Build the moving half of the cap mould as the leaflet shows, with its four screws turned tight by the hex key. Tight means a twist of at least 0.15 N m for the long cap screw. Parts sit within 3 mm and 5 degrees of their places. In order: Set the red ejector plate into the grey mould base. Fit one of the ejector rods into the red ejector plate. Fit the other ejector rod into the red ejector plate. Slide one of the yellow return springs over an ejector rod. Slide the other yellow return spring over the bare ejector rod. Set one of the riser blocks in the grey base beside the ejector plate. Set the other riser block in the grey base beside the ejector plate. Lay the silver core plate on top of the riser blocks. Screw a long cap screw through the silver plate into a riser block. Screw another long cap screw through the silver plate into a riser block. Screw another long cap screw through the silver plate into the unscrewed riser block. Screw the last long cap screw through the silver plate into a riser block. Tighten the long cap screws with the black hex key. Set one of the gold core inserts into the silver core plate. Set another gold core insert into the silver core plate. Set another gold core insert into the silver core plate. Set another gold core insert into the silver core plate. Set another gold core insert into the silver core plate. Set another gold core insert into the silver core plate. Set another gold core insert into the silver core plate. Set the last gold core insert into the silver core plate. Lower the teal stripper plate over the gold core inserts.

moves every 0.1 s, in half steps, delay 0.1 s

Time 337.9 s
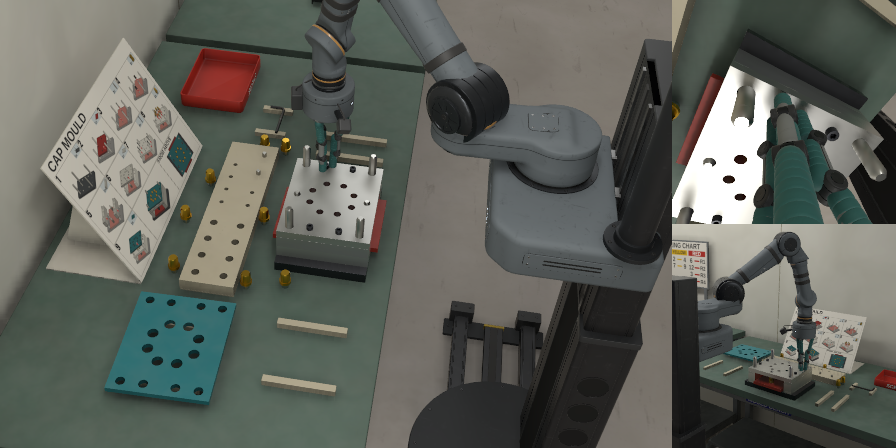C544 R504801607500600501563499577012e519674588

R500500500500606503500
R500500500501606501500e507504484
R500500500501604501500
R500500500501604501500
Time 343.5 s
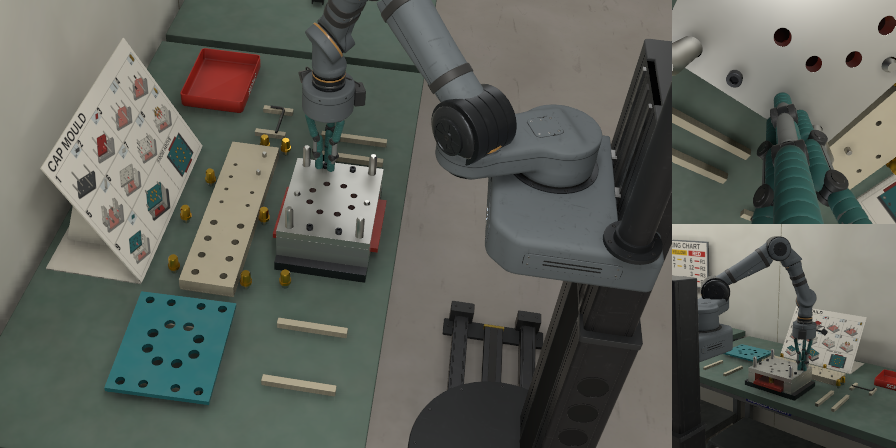C544 R504801607500600501452501412013e523679580

R500500500500552500509
R500500500500526500500
hold
hold
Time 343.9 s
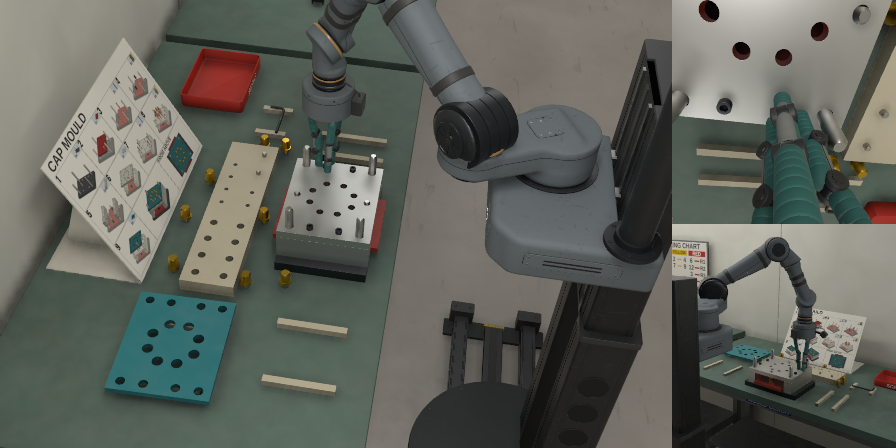C544 R504801607500600501425501433021e523679580

hold
hold
R500486500
R500468500
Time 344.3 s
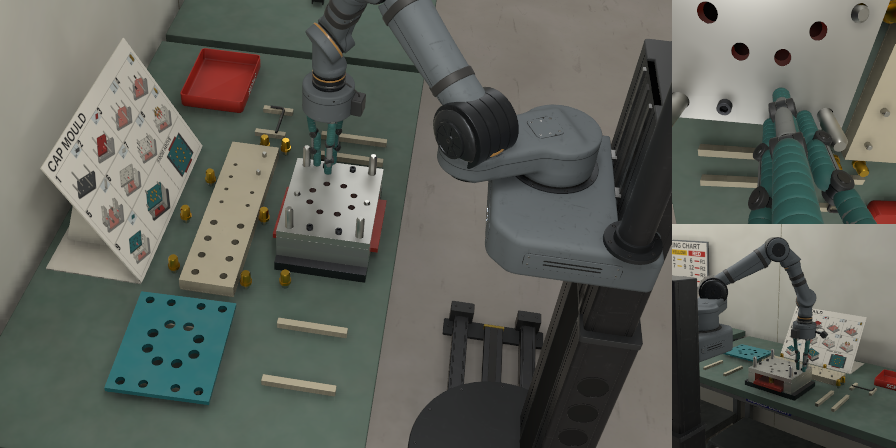C544 R504800607500600501426501433022e523678580

R499444504500502500500
R495428514499506504503
R484434540496518510500
R474452569492530517500
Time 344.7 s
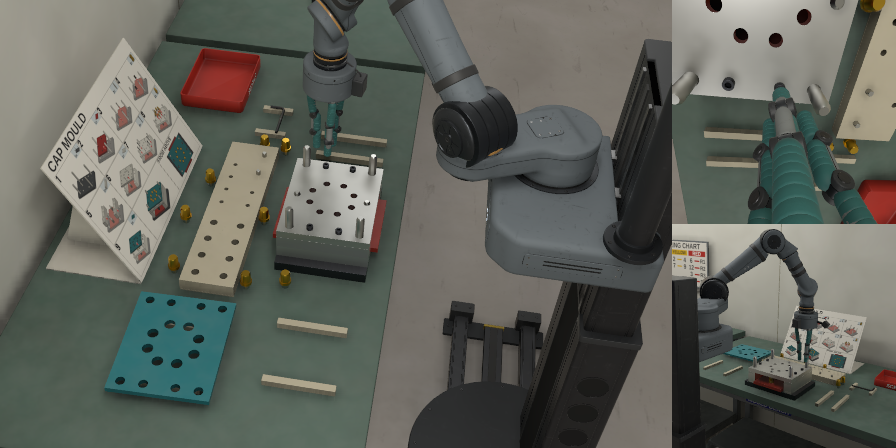C544 R503787611497600501422498438025e528671578

R466476592491538524500
R462492604491544527500
R462500607492546529500
R462500607491546530500e520546569
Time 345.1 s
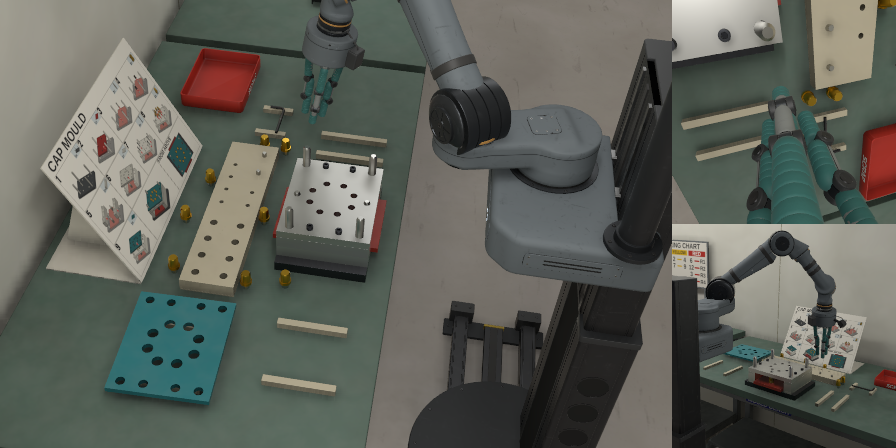C544 R496784632479598498408480465025e531675592

R461498609491546530500e520544566
R461500609494546530500e517544563
R464508606494544530500
R468520596494540527500
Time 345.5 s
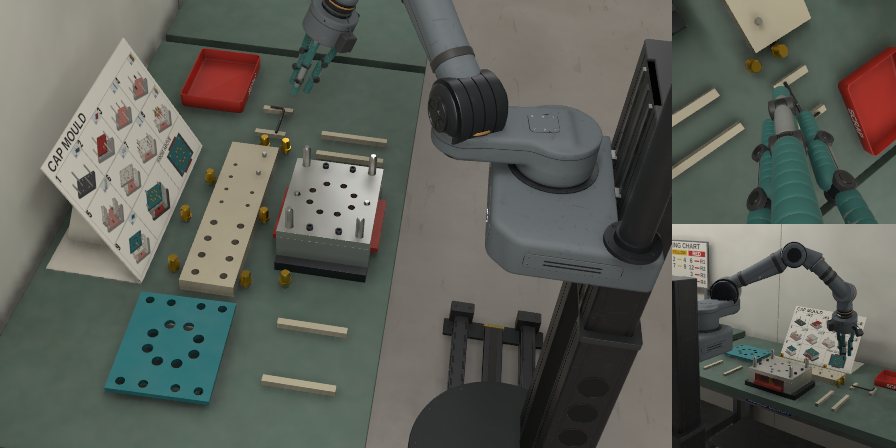C544 R488784655460591503409460498025e535685607

R475540573496532521500
R483558547498522514500
R491566522
R496568507502504504500
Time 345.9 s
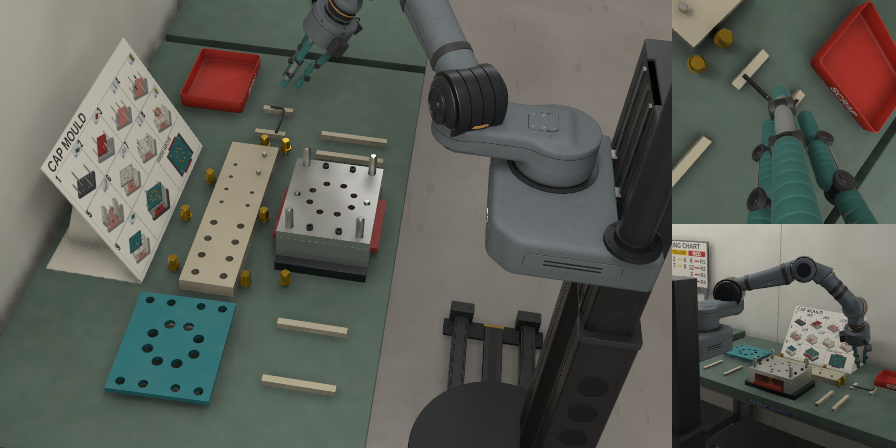C544 R484793666452587507414451514025e536694614

R500568503
R500564500
R500554500
R500540500
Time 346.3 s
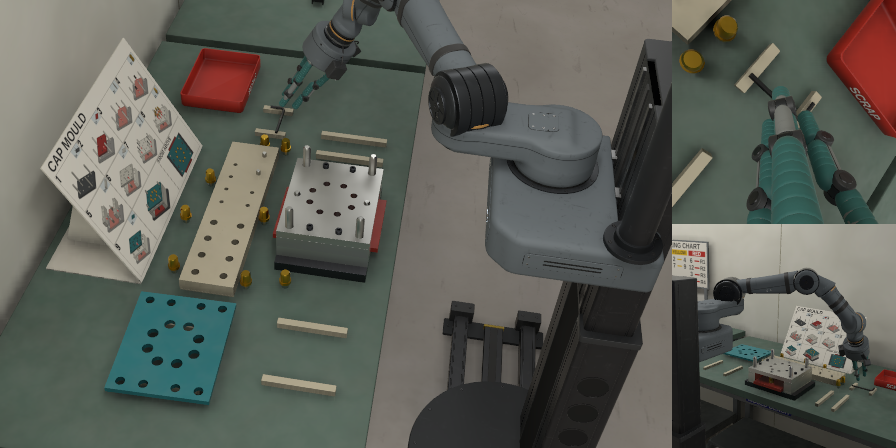C544 R484808666451587508415450514025e535707618

R501520499
R501506499
hold
hold
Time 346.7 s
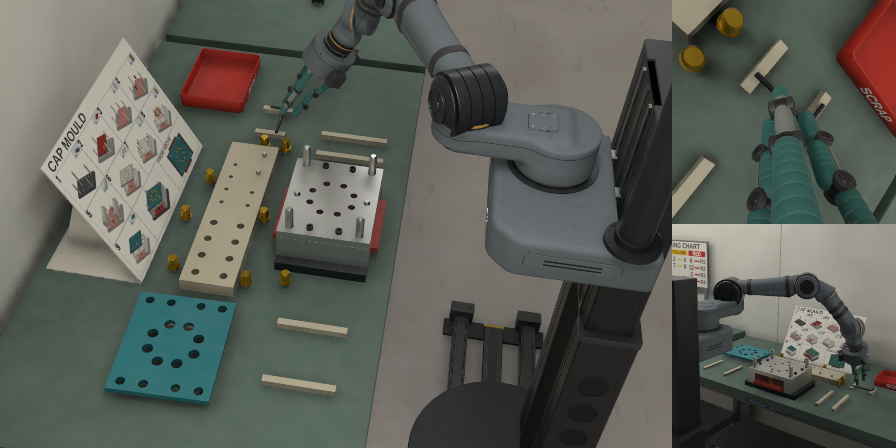C544 R484811666451587508415450514025e535709618

R493512502
R486524503501502499500
R480534503
R479536502500502500500
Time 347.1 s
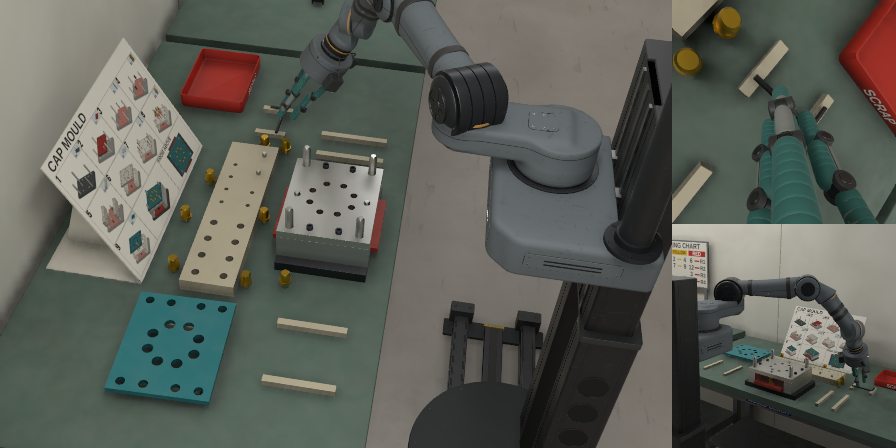C544 R482815667451587509414450515025e533713618

R482530502
R489522503501500501490
R493516502
R497510500500500500475
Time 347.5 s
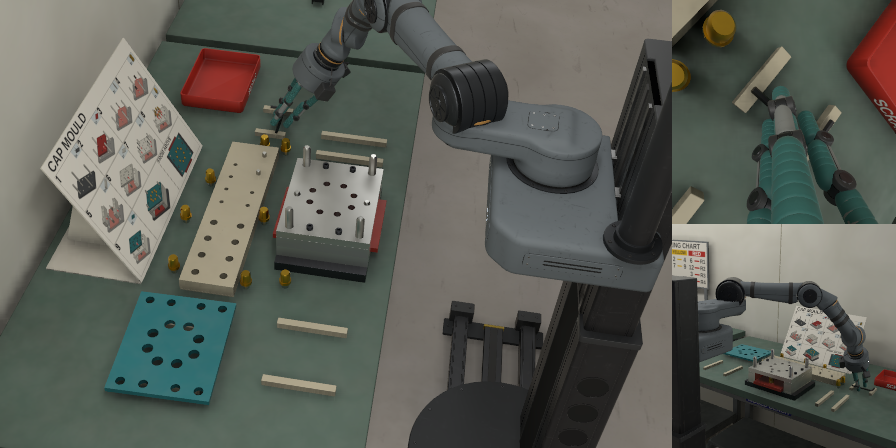C544 R479821667451587509415450515020e531718619

R497504500
hold
hold
hold
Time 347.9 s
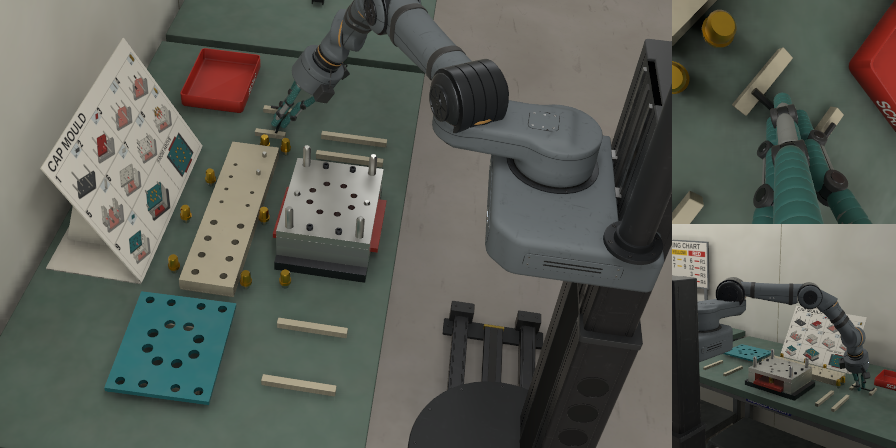C544 R479821667451587509415450515012e531719619

hold
R501500499
R500488500
R500472500e501482490
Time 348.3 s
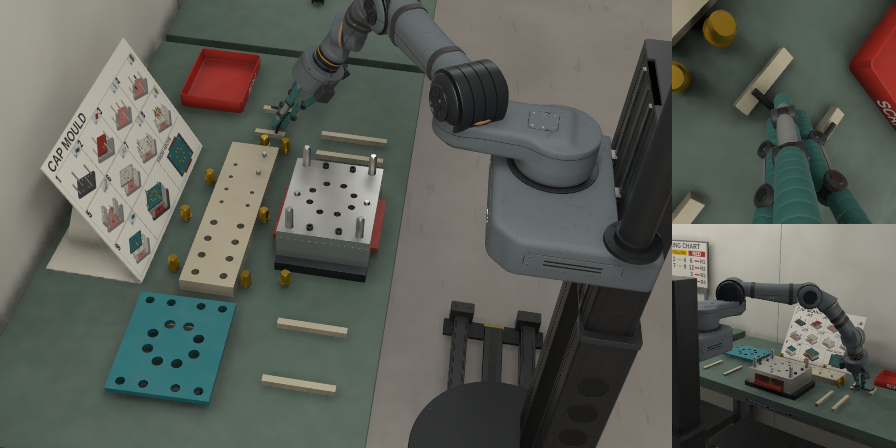C544 R479820667451587509415450515012e531718619

R500448500
R500430500
R500422500500500500500
R500420500
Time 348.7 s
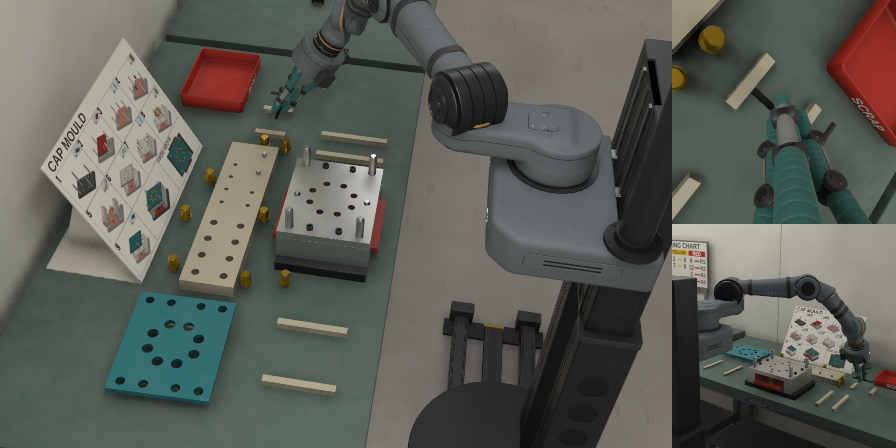C544 R479809667451587509415450515012e532711617

R501418496504492501500
R504420490510482501500
R512440481523466502500
R516462471534450505500
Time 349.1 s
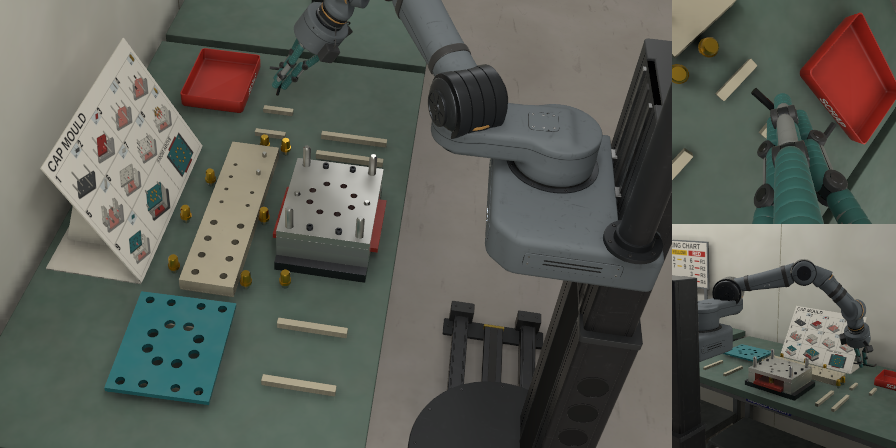C544 R480791665449585511414449499012e534695611

R517482467541442506500
R519494465543440504500
R520500467543440504500
R520500467541438506500
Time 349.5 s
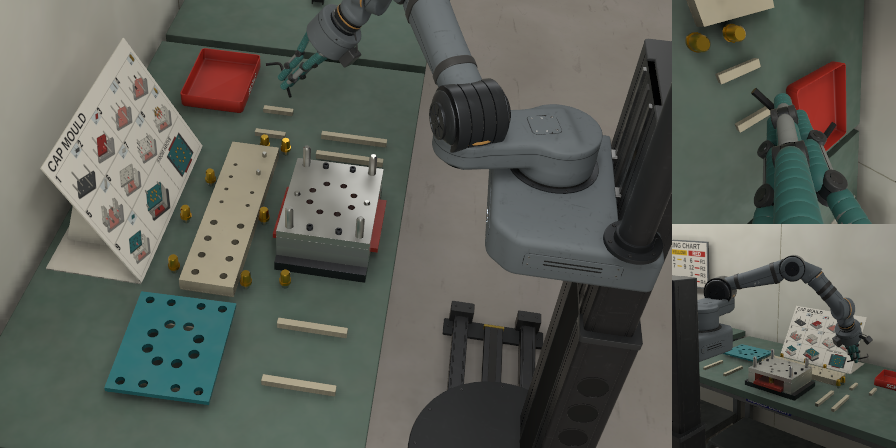C544 R484788657441580512428455448012e540695603

R519500465541438506500
R520500464543438507500
R520498464545440507500e533526474
R522498465547440506500
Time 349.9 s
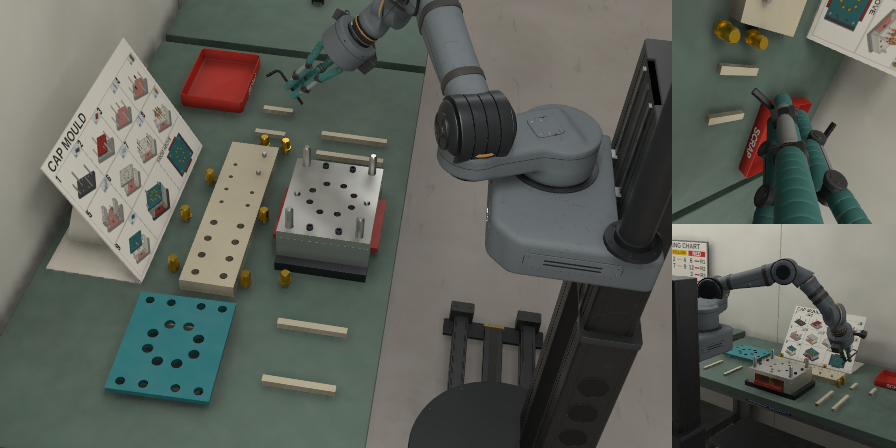C544 R488788650433574508462476411012e546698598

R520500464547442506500
R520500464548444507500
R520500464551444507500
R522500463553446508500
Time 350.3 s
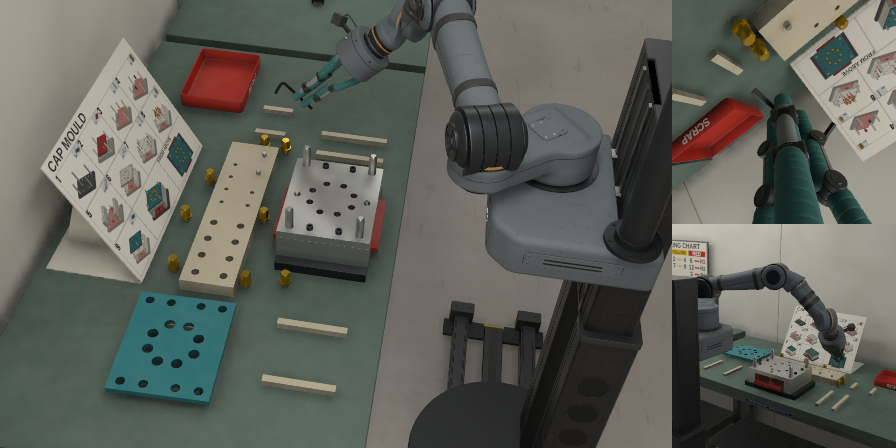C544 R493788642428569505503511401012e553702592

R520500464556448511500
R520498467556452511500e532512481
R520498467556452511500e527500492
R520498467556452511500e523494502
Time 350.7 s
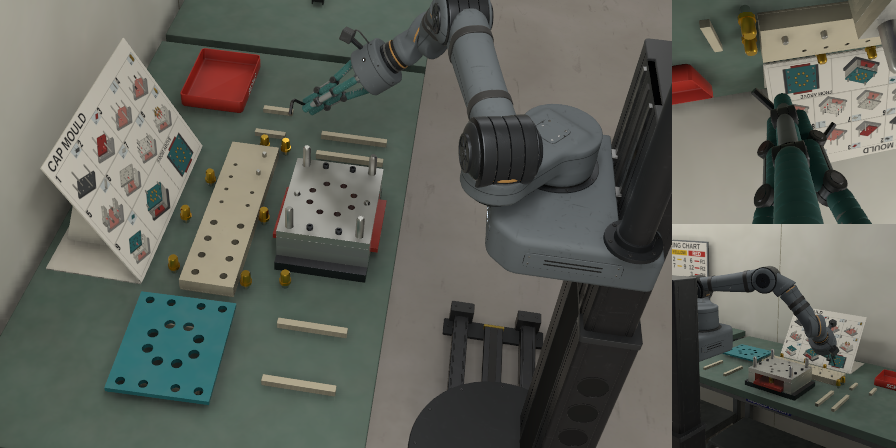C544 R497788635421562504535550421012e559704588

R519500465556452511500e520496508
R522500465557452512500e522500512
R520498464557452512500e519500515
R522500465556452511500e516500521
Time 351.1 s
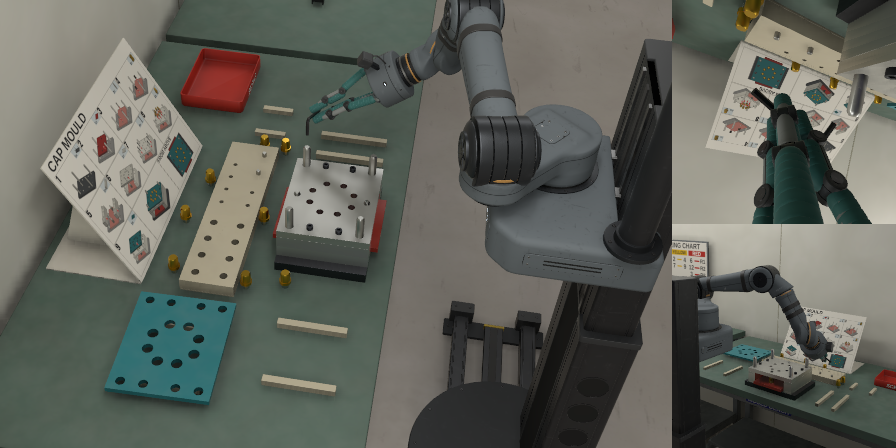C544 R501787627416554500550579465012e564703589

R519508468548456510500e512502525
R515516473541462509500e508508532
R509526484526478505500e504514531
R503528494509492503500e499514527
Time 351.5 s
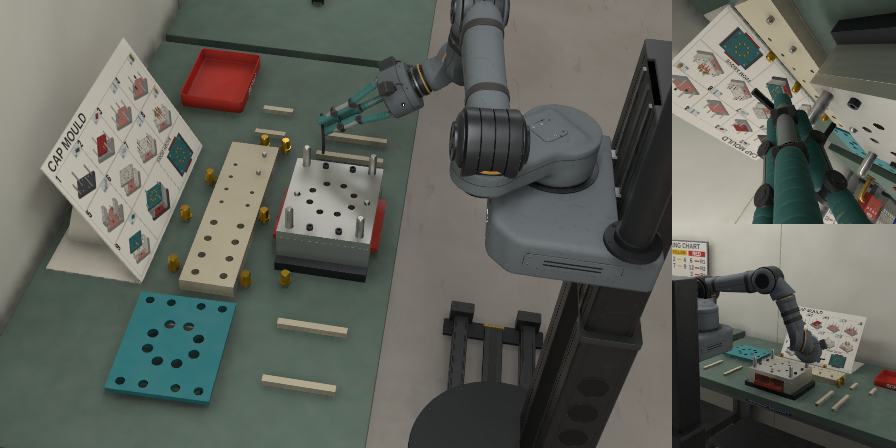C544 R505791621414550494550586503012e566704595

R500518497
R500506500
R501502499501500499500
R500500500
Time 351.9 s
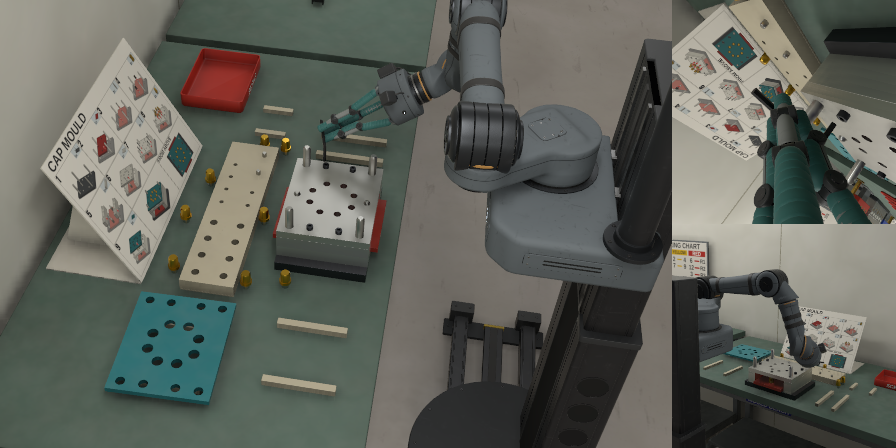C544 R504793621414550493550587504012e566705597

hold
hold
hold
R504504498
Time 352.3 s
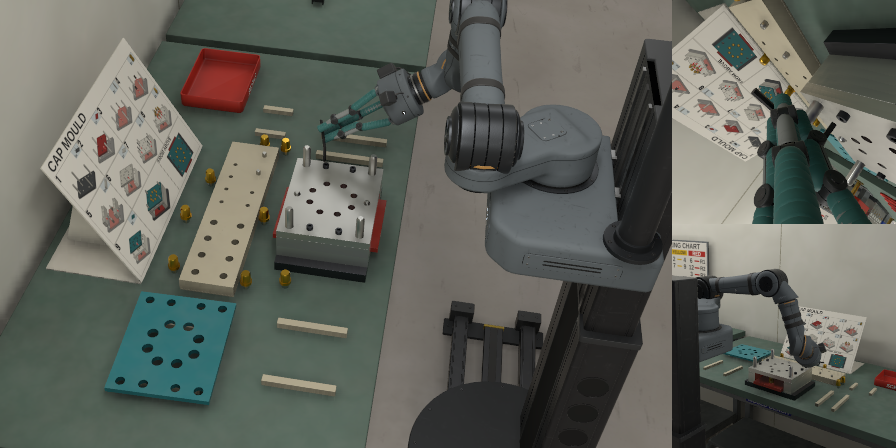C544 R504793621414550494550586504012e566705597

R506508497
R504512498
R501512499500498500500
R500508500
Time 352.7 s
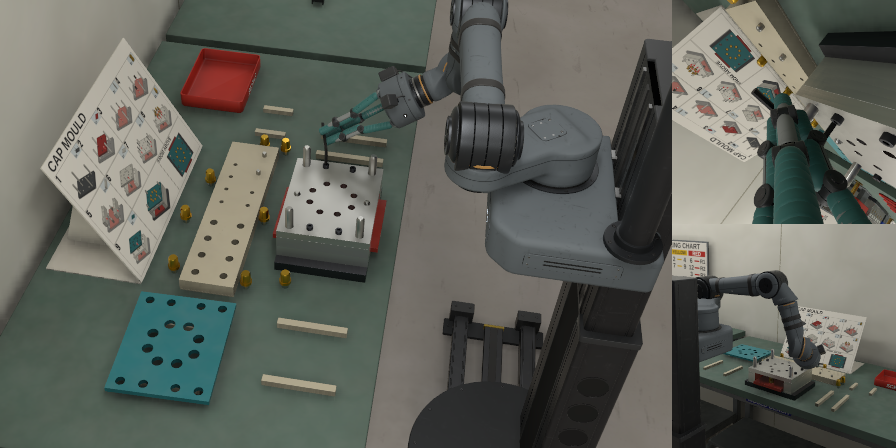C544 R505795621414550493550587504012e566707597

R500506500
hold
hold
R500500500
hold
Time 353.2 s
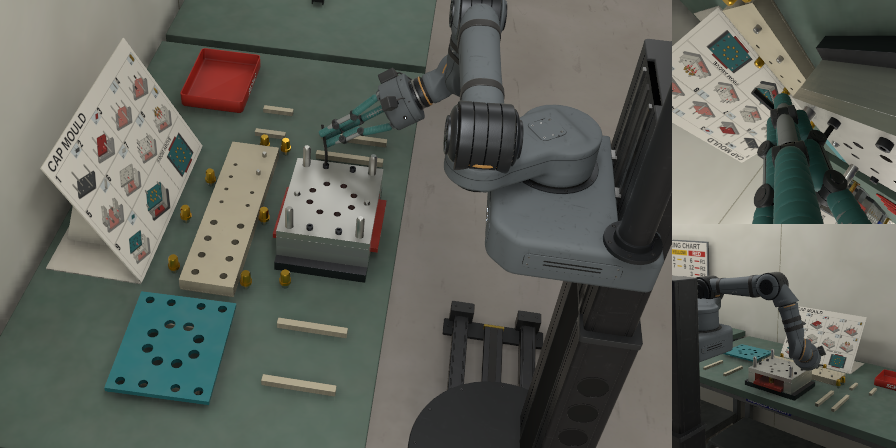C544 R505796621414550493550586505012e566708598

R500500500500502500500
R503500500500506500500
R506500500501510501500
R508500500500514500500e508488500
R508500500500518500500e509482503
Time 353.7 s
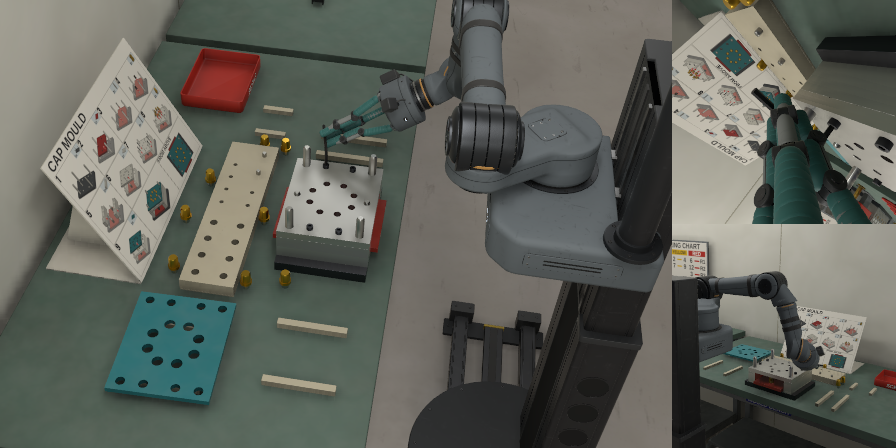C544 R506796621413550498550587503012e568706596

R508500500499518499500e506480503
R510500501499518499500e506482503
R511498500499520501500e510488501
R511498500499520501500
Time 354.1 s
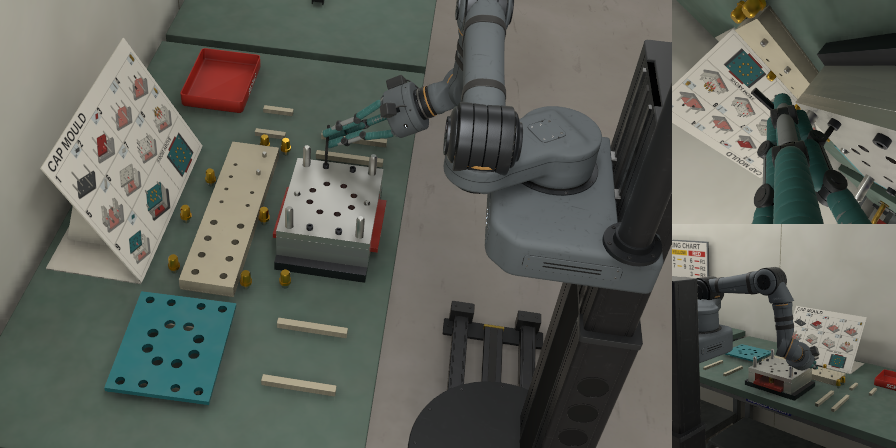C544 R508796620414551511550586496012e569702596

R511498500499520501500e507492501
R513498501497522500500
R513498501497522500500
R514498500499522501500
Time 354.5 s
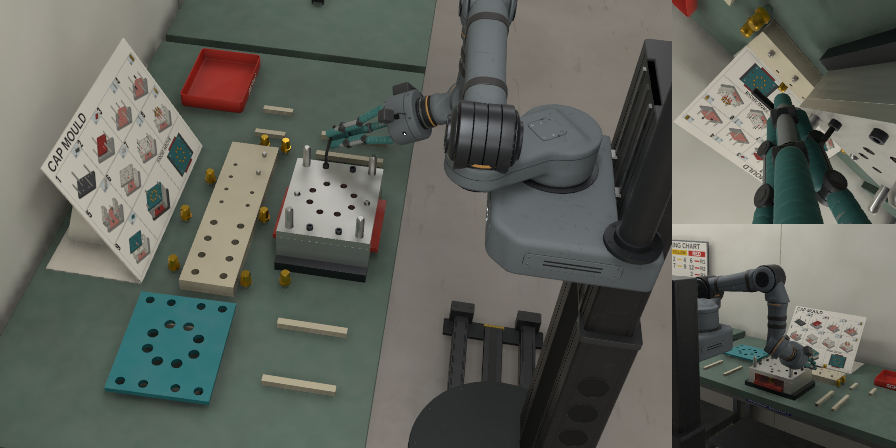C544 R509796619417551523549586489012e570701595

R514498500499522501500
R514498500497522500500
R514500500496522502500
R516500498497522503500
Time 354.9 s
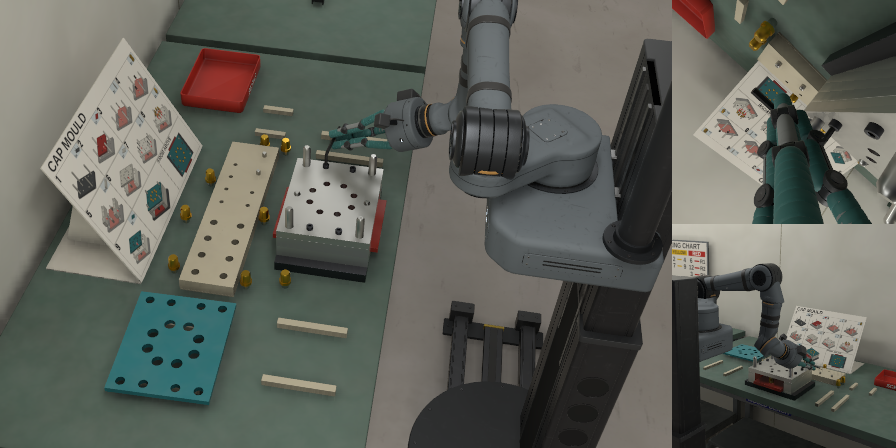C544 R511796618421551535547586482012e569700591

R516500498497520503500
R514500500497516500500
R511500500497510500500
R510500501e510504551
